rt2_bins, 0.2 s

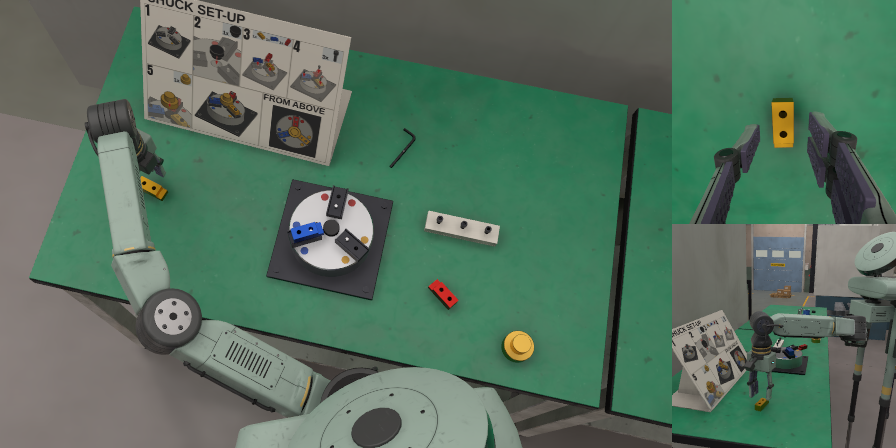R 763 347 907, 0 0 -100, 79 -62 0, 48. Base. Camera 124 72 2256, 34 -7 -94, -16 -99 1

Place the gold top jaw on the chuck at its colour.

0 128 129 118 128 128 132 154 128 128 128
